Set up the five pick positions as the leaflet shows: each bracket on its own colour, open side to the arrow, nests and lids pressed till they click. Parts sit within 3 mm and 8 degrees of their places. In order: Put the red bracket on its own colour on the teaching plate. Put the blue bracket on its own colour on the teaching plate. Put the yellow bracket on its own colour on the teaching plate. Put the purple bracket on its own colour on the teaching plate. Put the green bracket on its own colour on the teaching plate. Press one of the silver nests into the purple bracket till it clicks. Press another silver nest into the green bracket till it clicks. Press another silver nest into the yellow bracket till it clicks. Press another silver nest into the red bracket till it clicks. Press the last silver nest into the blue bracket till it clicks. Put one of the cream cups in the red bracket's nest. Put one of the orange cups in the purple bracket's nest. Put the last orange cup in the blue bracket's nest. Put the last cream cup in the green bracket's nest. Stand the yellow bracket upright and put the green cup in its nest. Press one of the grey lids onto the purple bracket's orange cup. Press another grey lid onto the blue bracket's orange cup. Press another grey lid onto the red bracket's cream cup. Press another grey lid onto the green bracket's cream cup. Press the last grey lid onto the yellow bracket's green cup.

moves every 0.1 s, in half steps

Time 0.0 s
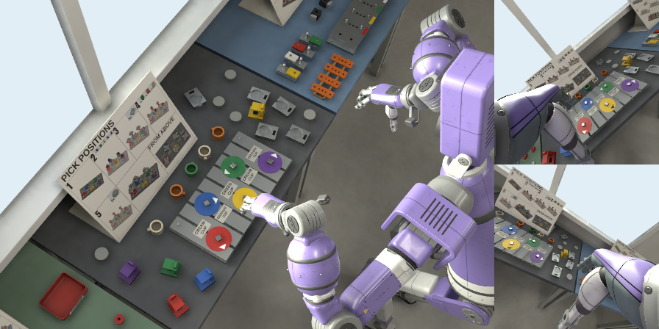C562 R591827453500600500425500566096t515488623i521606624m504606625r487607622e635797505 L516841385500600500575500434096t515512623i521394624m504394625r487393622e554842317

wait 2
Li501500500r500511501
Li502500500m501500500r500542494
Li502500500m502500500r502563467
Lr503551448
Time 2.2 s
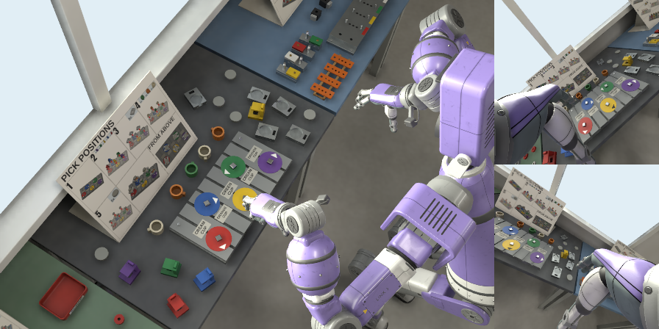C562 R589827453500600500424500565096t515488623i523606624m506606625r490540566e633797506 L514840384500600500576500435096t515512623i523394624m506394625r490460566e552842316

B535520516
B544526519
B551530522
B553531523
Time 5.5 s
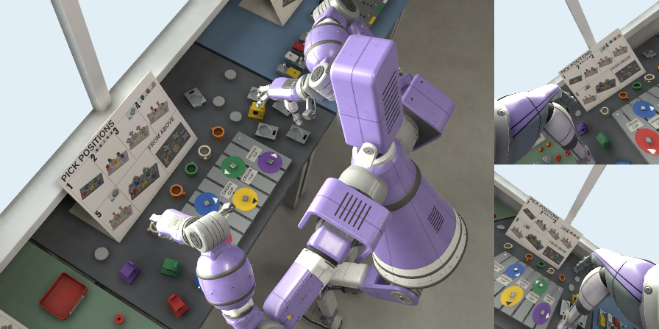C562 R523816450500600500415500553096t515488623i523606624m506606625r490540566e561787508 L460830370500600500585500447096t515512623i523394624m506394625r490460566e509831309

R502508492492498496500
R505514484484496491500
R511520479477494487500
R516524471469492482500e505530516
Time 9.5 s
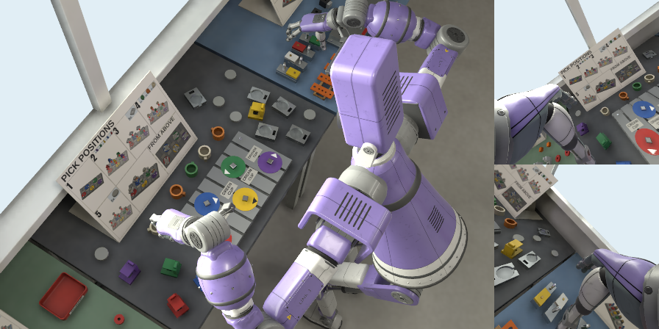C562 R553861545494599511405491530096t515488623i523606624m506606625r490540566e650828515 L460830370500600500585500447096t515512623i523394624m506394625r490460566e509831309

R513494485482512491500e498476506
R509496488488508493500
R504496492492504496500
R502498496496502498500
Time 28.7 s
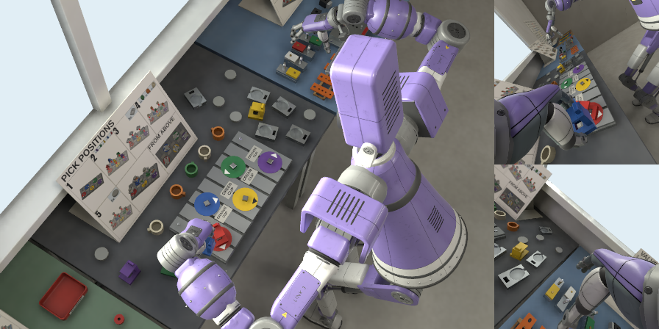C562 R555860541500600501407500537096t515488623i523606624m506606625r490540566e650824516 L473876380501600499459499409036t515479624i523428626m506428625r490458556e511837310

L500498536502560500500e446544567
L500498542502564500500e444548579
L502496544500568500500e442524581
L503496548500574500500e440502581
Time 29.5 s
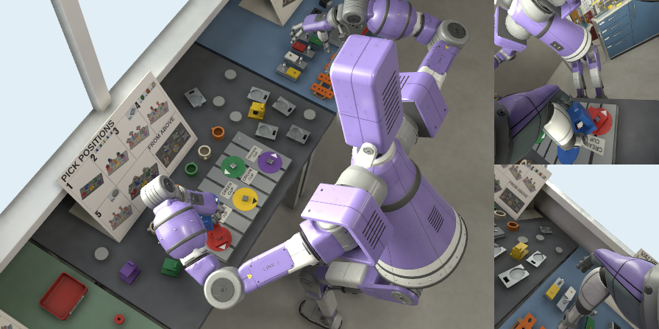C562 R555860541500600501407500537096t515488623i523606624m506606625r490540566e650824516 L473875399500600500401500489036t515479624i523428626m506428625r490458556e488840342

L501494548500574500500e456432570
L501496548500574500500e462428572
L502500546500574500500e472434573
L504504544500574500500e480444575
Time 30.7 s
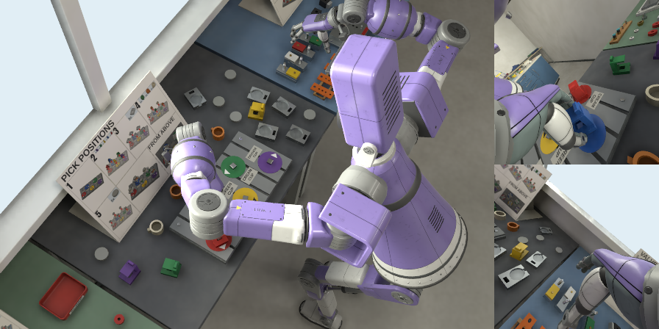C562 R555860541500600501407500537096t515488623i523606624m506606625r490540566e650824516 L474889420500600500451500587036t515479624i523428626m506428625r490457556e479817378

L502512500
L500504500500500500500
L500502500
hold
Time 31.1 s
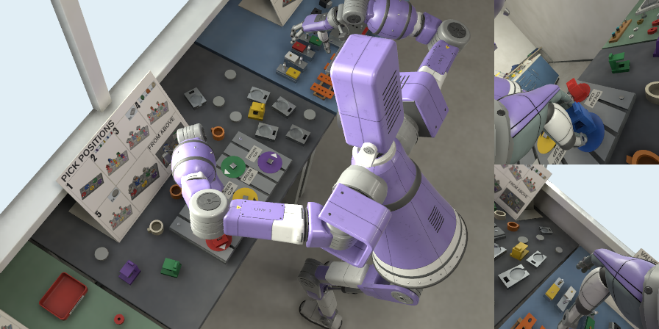C562 R555860541500600500407500537096t515488623i523606624m506606625r490540566e650824516 L474891420500600500451501587036t515479624i523428626m506428625r490457556e479818378

hold
L500498500
L500500500500500502500
L498502500500498504500
L498506500500496504500
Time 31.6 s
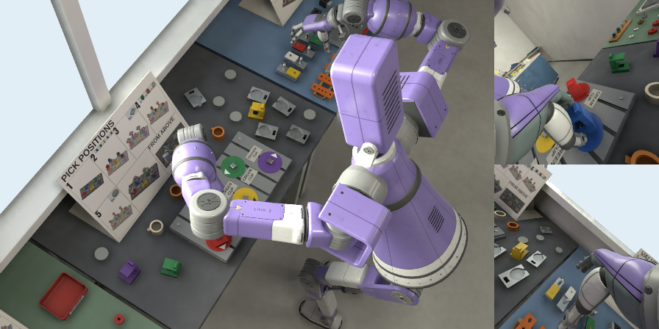C562 R555860541500600500407500537096t515488623i523606624m506606625r490540566e650824516 L474891420498600500450500587036t515479624i523428626m506428625r490457556e479818378

L498510500
L500510500
L500510500
L500510500
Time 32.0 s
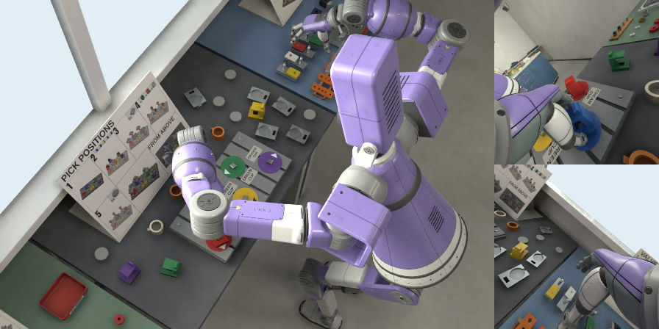C562 R555860541500600500407500537096t515488623i523606624m506606625r490540566e650824516 L474894420498600499450499586036t515479624i523428626m506428625r490457556e479819378

L500510500
L500510500
L502508500
L502508500
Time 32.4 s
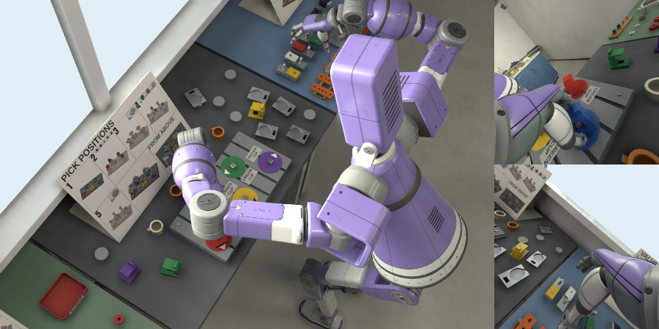C562 R555860541500600500407500537096t515488623i523606624m506606625r490540566e650824516 L474896420498600499450499586036t515479624i523428626m506428625r490457556e479821379

hold
hold
R488506491t500502501i500495501m500498500 L500498500t503472492i499515497m499513496
R475512481498498500500t500507501i500489501m500492500 L500496500t501489498i500506499m500505499
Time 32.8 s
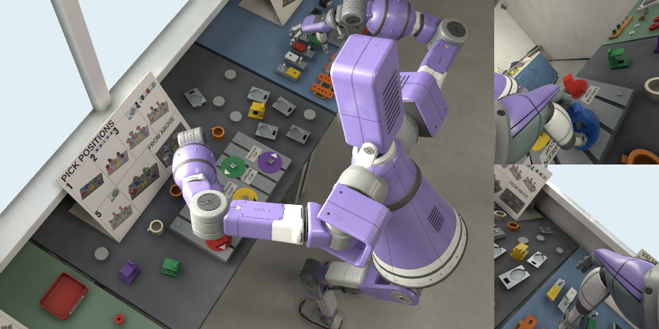C562 R553861540500600500407500537096t515489623i523602625m506605625r490540566e649823516 L474895420498600499450500586036t515479624i524428626m506428625r490457556e479821379

R462518466498494500500t500511501i500486501m500488500 L500496500t500501500i500499500m500499500
R448524451500492500500t500513501i501488500m500488500 L500496500t500501500
R433530436500492500500t500512500i501490500m500488500 L500496500t500501500i499498500m500498500
R424536430500492500500t500506500i500496500m500495500 L498494502t500501500i500498500m500498500
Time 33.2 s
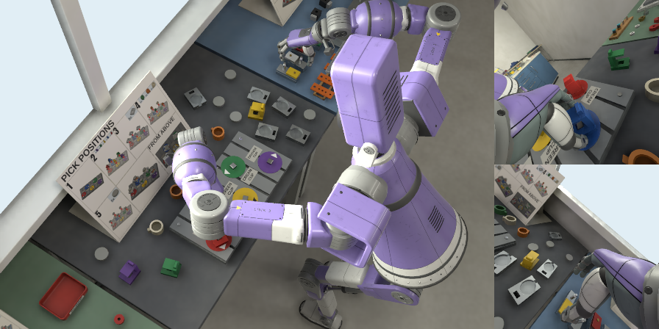C562 R541866529501600500405501532069t515504625i524587625m506590625r490540566e641812522 L474895420498600499450499586041t515482625i523426626m506425625r490457556e479820379

R416540426500490500500t500505500i500497500m500495500e394424533 L498484502t500505500i500495500m500495500r500500501
R412542421500488500500t500504500i500498500m500498500e378436526 L498472500t500509500i500492500m500491500r500502505
R410546421500488502500t500515500i499493500m500493500r500500498e371456517 L500458498500498500500t500507500i500494500m500494500r500501505
R414546425500490502500t500502500i500499500m500499500r501500500e369476507 L498446494500490500500t500503500r500501505
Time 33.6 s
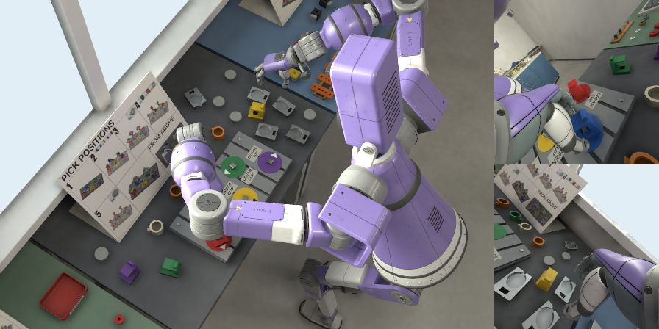C562 R523876513501600501403501524055t515513625i523582626m506585625r490540565e616798527 L474888420498600500449499586056t515489625i524418626m506418625r490458560e479818377

R427542438498492502500i500501500m501499500r500500501e394498502 L493444484498466500500r500501505e497472472
R446536455498494502500r500500501 L485452471500440500500r500501504e496478458
R467528476i500502500 L482464467500424500500r500501503e499488444
R485522489 L484474465500422498500e501496440
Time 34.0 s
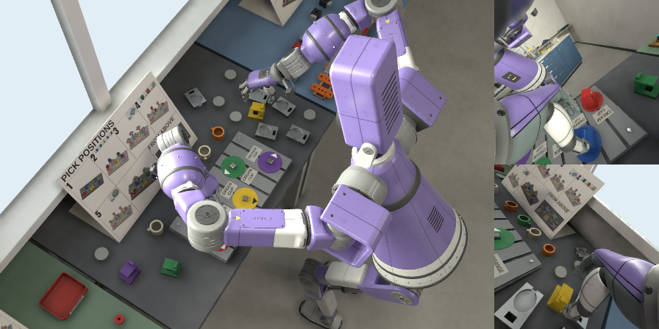C562 R513883505501600500402501521061t515509625i524585626m507585625r490540566e598799527 L471878414498600498416499555056t515489625i524418626m506418625r490460565e478813368

R494512498 L484476465500422498500r500500501e506498432
R500508500 L484480465502422498500e508496428
L484482465502422500500e512496425
L484484465500424500500e516494427
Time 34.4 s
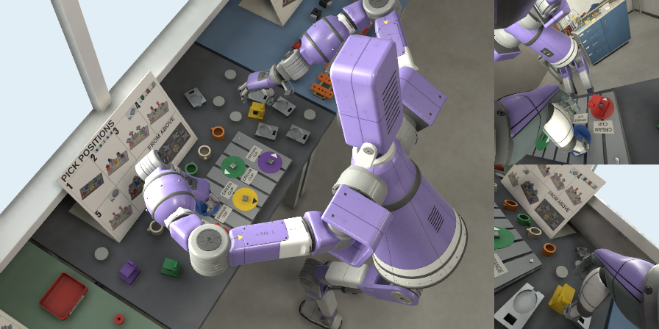C562 R513885505501600500402501521061t515509625i524585626m507585625r490540566e597800527 L467874407499600499400499500056t515489625i524418626m506418625r490459566e480812354

L484484465500424500500
L484486463502424500500
L484486463502422500500
L484484465502424500500
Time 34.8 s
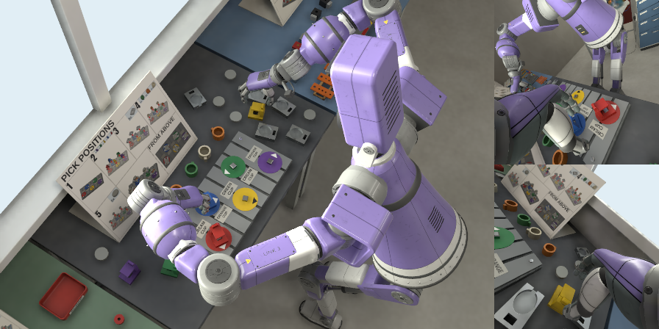C562 R513885504500600499402501521061t515509625i524585626m507585625r490540566e597800527 L464871399500600499416499446056t515489625i524418626m506418625r490459566e485812336

L482484465502422500500
L482484463500422500500
L484486463500424500500
L486486463502422500500
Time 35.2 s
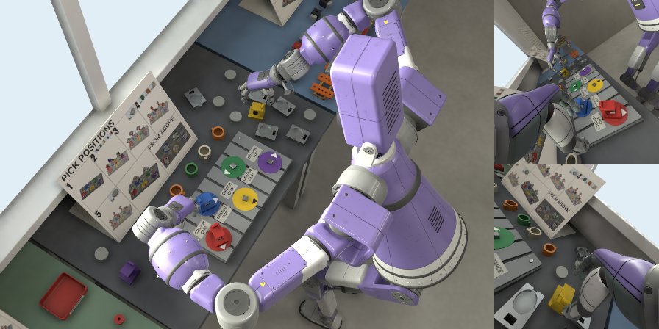C562 R513885505500600499402501521061t515509625i524585626m507585625r490540566e597800527 L460868391500600499460499408056t515489625i524418626m506418625r490459566e495813320

L486486463502422500500
L484484465500424500500
L484484467500424500500
L484484469502422500500
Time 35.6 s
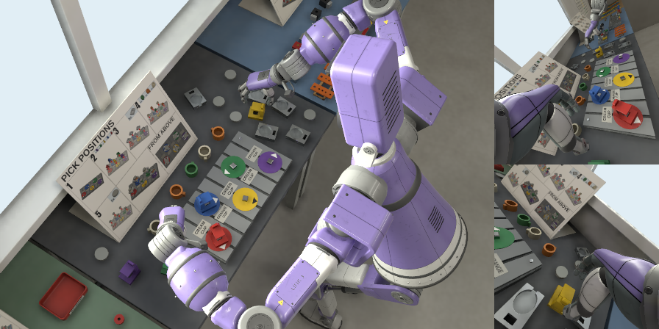C562 R513885505500600499402501521061t515509625i524585626m507585625r490540566e597800527 L456864384500600500516500401056t515489625i524418626m506418625r490459566e507814308

L484484469502422500500
L486484469500424500500e537512474
Re502504502 L487486473500436500500e527514483
L489490477500448500500
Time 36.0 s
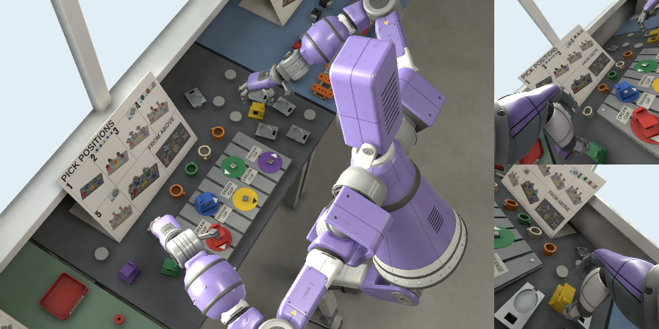C562 R513885504500600500402501521061t515509625i524585626m507585625r490540566e597801527 L453861378500600500563501422056t515489625i524418626m506418625r490459566e516816302

L491492485500464500500
L497498490500478500500
L498498494500488500500
L500500498500494500500
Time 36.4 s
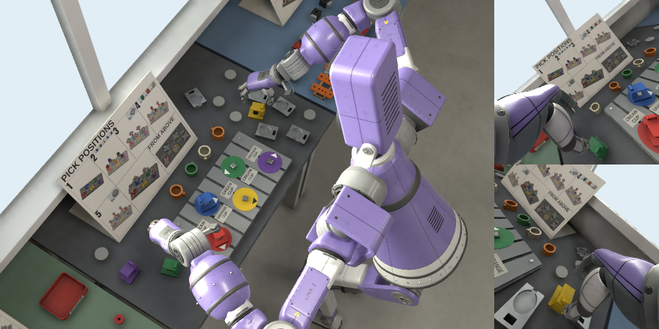C562 R513885505500600500402501521061t515509625i524585626m507585625r490540566e597801527 L452860376500600500574501433056t515489625i524418626m506418625r490459566e517816301

hold
hold
hold
R500510502
R500524504502500500500
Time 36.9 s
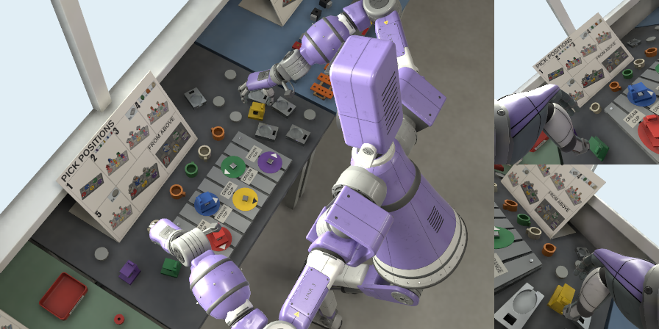C562 R513885505500600500402501521061t515509625i524585626m507585625r490540566e597801527 L452860376500600500574501433056t515489625i524418626m506418625r490459566e517816301

R500536504
R500544502
R500548500
R500548500
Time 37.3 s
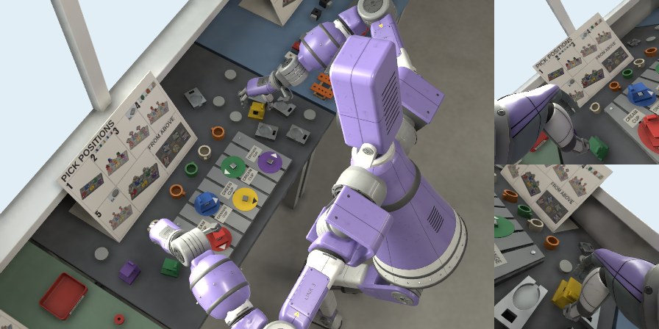C562 R513894505501600500402501521061t515509625i524585626m507585625r490540566e594806528 L452860376500600500574501433056t515489625i524418626m506418625r490459566e517816301

R500538502
R502530500
R502520500
R500510500
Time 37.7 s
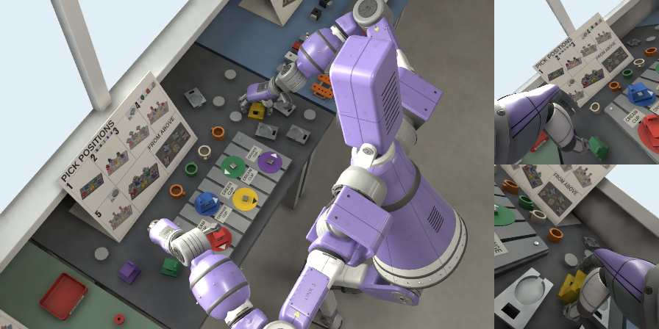C562 R513901505501600500402501521061t515509625i524585626m507585625r490540566e593811528 L452860376500600500574501433056t515489625i524418626m506418625r490459566e517816301

R498504500
hold
hold
hold
R502500500t500505500i500495500m500495500
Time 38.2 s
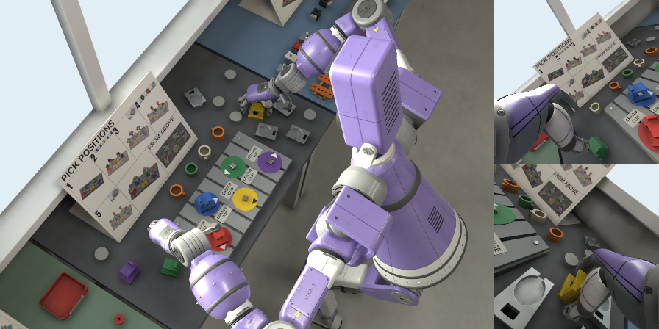C562 R513902505500600500402500521061t515509625i524585626m507585625r490540566e593811528 L452860376500600500574501433056t515489625i524418626m506418625r490459566e517816301

R502502500
Rt500505500m500495500
Rt500504500i500495500m500495500
Rt500504500i500495500m500495500
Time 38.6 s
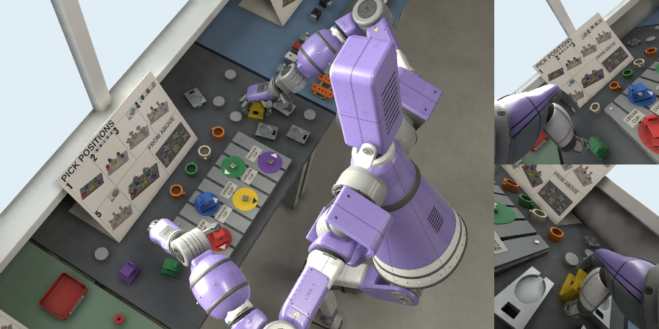C562 R513902505500600500402500521049t515515625i524579626m507578625r490540566e593811528 L452860376500600500574501433056t515489625i524418626m506418625r490459566e517816301

Rt500504500i500495500m500495500
Rt500505499i500498499m500497499
Rt501519497i499492499m499492498r500500498
Rt502531492i499486497m499487496r500500497
Rt503534490i499484497m499484495r500500497
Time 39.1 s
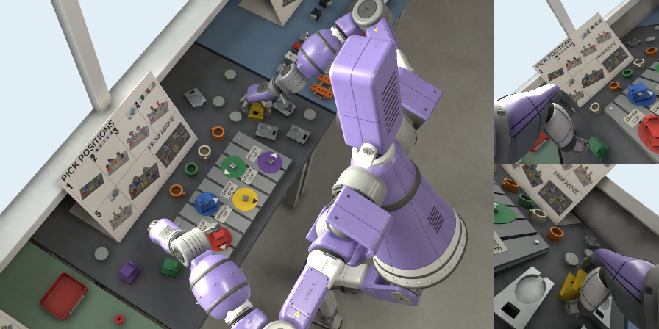C562 R513902505500600500402500521044t515517624i524577625m506577625r490540564e593811528 L452860376500600500574501433056t515489625i524418626m506418625r490459566e517816301

Rt503535490i499481496m499482494r500500497
Rt503534490i498481496r500500497
R500498500r500500497
R500490500r500500497
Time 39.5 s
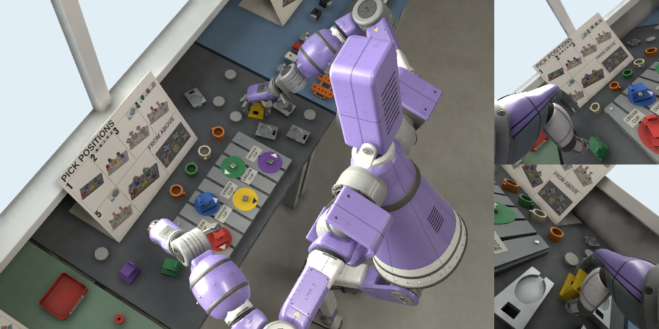C562 R513902505500600500402500521044t515517624i523576625m506576625r490540560e593811528 L452860376500600500574501433056t515489625i524418626m506418625r490459566e517816301

R500478500
R504462496r500501497
R508448492500498500500
R519434483500492500500
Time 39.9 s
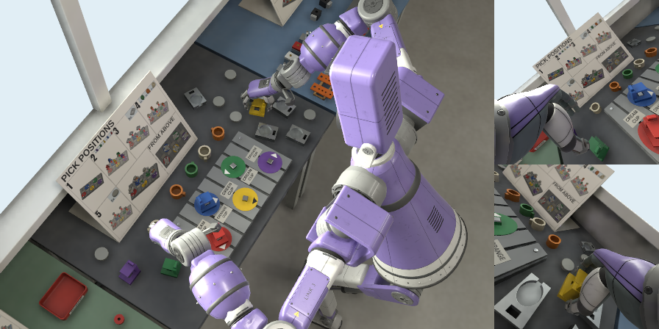C562 R514893504500600501402500519044t515517624i523576625m506576625r490541557e595807528 L452860376500600500574501433056t515489625i524418626m506418625r490459566e517816301

R529430475500486500500r500501499
R538430468500482500500
R544432462500478498500
R546432460498478498500
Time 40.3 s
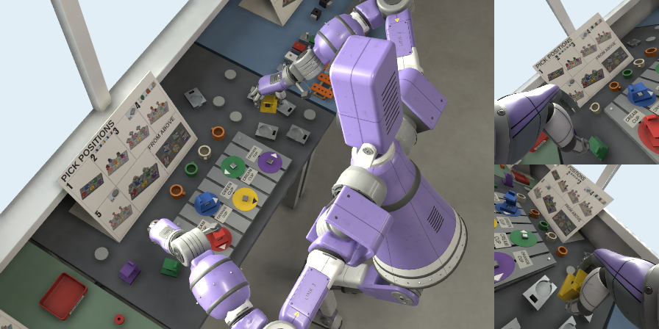C562 R523878497500600501400500505044t515517624i523576625m506576625r490542556e606798527 L452860376500600501574501433056t515489625i524418626m506418625r490459566e517816301

R546436460498478498500
R540446464500480500500
R530456471500484500500
R521470481498490498500
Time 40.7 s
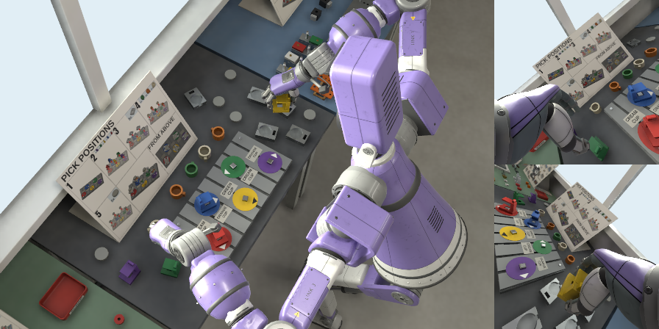C562 R530867490499600501400499492044t515517624i523576625m506576625r490542556e616793526 L452860376500600501574501433056t515489625i524418626m506418625r490459566e517816301

R513480489498492498500
R506490494
R504494498
R502498500
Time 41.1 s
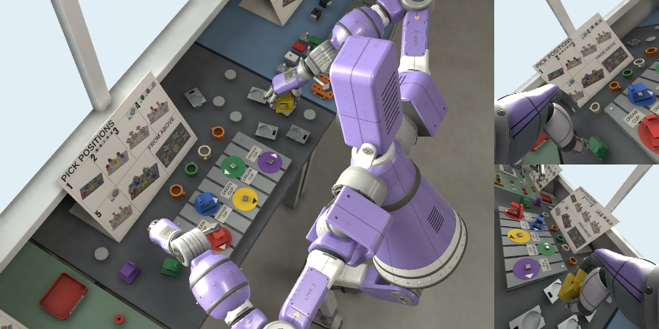C562 R532865489500600500401500490044t515517624i523576625m506576625r490542556e619792525 L452860376500600500574501433056t515489625i524418626m506418625r490459566e517816301

Rt502534490m500483495r500501499
hold
hold
hold
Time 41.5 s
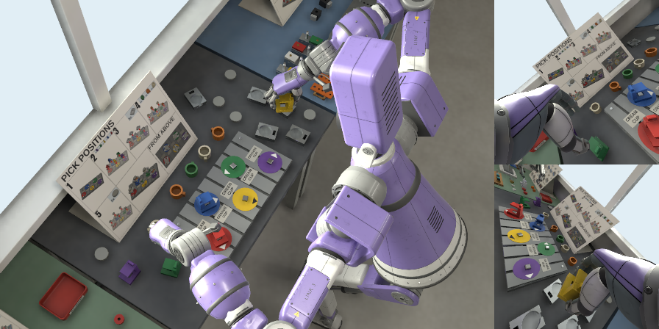C562 R532865489500600500401500490044t515517624i523576625m506576625r490543555e619792525 L452860376500600500574501433056t515489625i524418626m506418625r490459566e517816301

R502500504
R503498512500502500500
R505498522500506500500
R508498532500506500500
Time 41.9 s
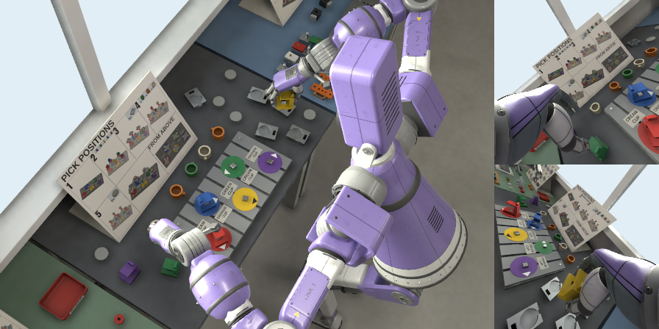C562 R533865492500600500400500492044t515517624i523576625m506576625r490543555e621793525 L452860376500600500574501433056t515489625i524418626m506418625r490459566e517816301

R512498539502508500500e530510498
R516498543502510500500e532508496
R517500549500510500500e538514494 Le500500500
R521502551500512500500e540520492
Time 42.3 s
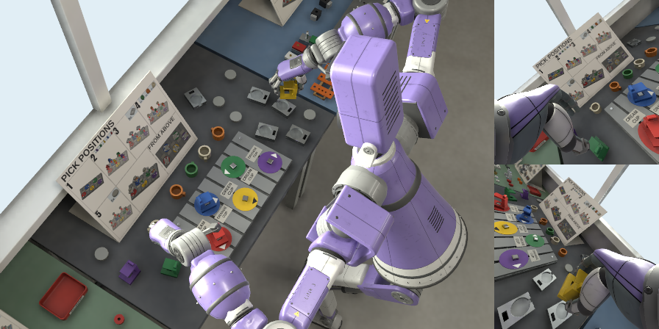C562 R536865502500600500400500499044t515517624i523576625m506576625r490543555e628796524 L452861376500600500574501433056t515489625i524418626m506418625r490459566e517816301

R523504551500512498500e542530494
R525506549500510498500e540530492
R526512545500508500500e538536492
R524516539500508500500e534540492 Le500502500
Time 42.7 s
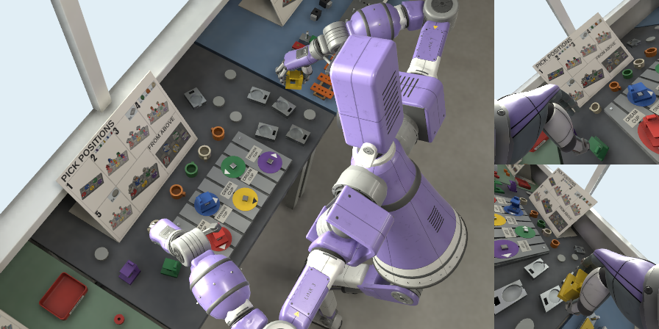C562 R541867512500600500400500507044t515517624i523576625m506576625r490543555e637803522 L452860376500600501574501433056t515489625i524418626m506418625r490459566e517816301

R520526531e524532493
R517528521e518534493
R511516513502500500500e516556497
R502506502e510582495
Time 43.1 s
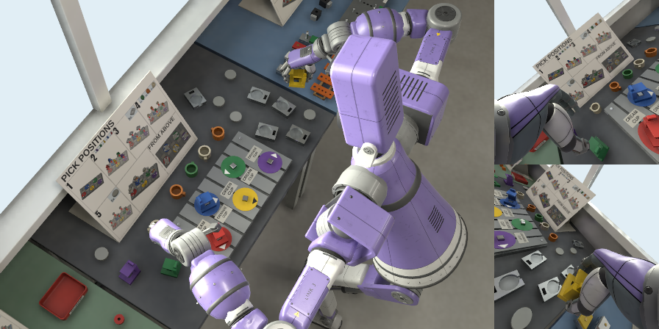C562 R544871516500600500400500508044t515517624i523576625m506576625r490543555e642812521 L452860376500600501574501433056t515489625i524418626m506418625r490459566e517816301

R493514490500494500500e500588496
R485526479500486500500e484570499
R475530471500480500500e474558503
R468530460500478498500e462552508
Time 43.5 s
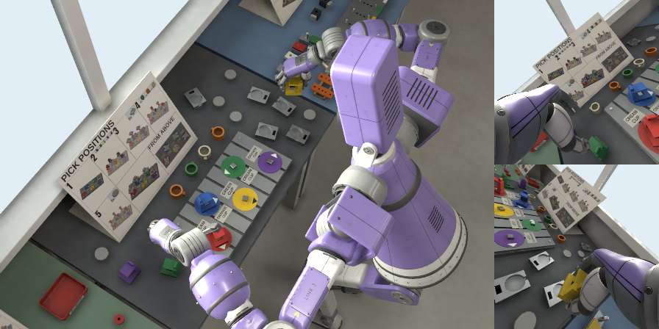C562 R540877511500600500400500497044t515517624i523576625m506576625r490543555e640829521 L452861376500600500574500433056t515489625i524418626m506418625r490459566e517816301

R460520454502474500500e451544509
R455516446500470500500e441544509
R449512435500464500500e431540508
R446506431500462500500e423528510
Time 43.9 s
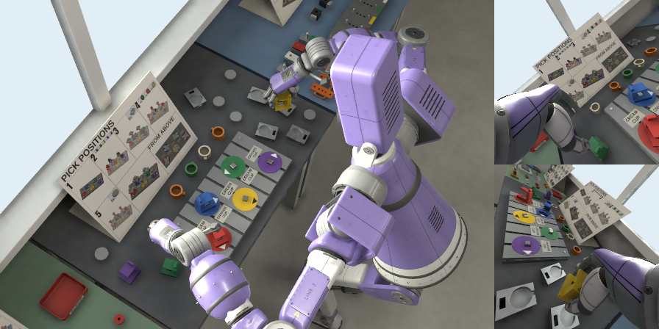C562 R530880499501600501404501473044t515517624i523576625m506576625r490543555e627838523 L452860376500600500574501433056t515489625i524418626m506418625r490459566e517816301

R444500425498458502500e415518510
R446494419498456502500e411508509
R448488415500452500500e406498507
R448486413500450500500e400486505
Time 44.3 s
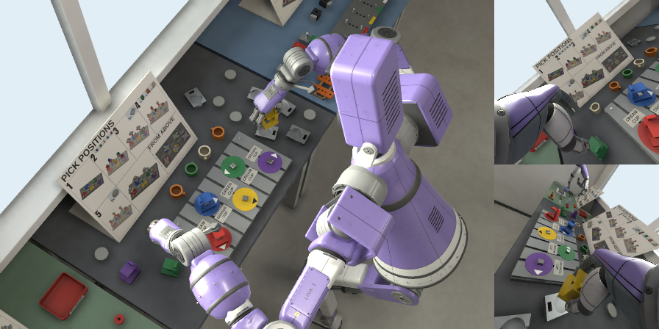C562 R519879482500600501418501442044t515517624i523576625m506576625r490543555e607841525 L452860376500600500574501433056t515489625i524418626m506418625r490459566e517816301

R452484415500450500500e400478499
R459482412498446500500e400468495
R464480414498444502500e402460489
R470482418500442502500e405454483
